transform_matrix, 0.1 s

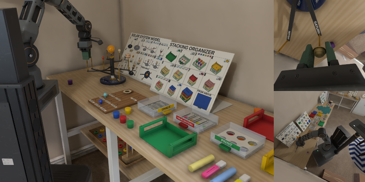R 441 -205 926, 1 1 -100, -100 4 -1, 31. Base. Camera -1048 -607 1285, 93 6 -37, 5 -100 -2
matrix: -0.045 -0.999 0.006 0.441 -0.999 0.045 0.006 -0.205 -0.006 -0.006 -1.000 0.926; gripper: 0.031
base: 0.000 0.000 0.000

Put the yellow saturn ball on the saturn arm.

matrix: -0.045 -0.999 0.005 0.441 -0.999 0.045 0.004 -0.205 -0.004 -0.004 -1.000 0.927; gripper: 0.041
